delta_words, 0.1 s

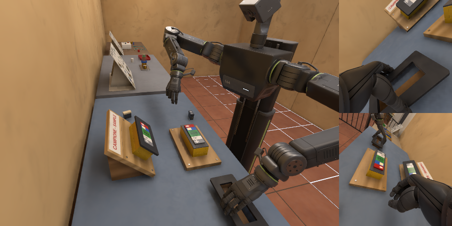R 46 406 798, 0 100 0, -25 0 -97, 6, tips 13 30 104, 19 48 105, 5 48 105, -8 34 55, -18 33 50. L 231 511 332, 0 100 0, 96 0 26, 81, tips 12 12 103, 18 -88 104, 3 -87 105, -11 -88 103, -23 -81 89. Base. Camera 539, 2 51 86, 100 -4 0

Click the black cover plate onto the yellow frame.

R right 0 close 1t500500500i500500500m501500500r500500501l500500500 L right 1 down 1 near 1 tipaway 0 close 9t500477504i500513503m500505500r500503501l500500500 B500500500
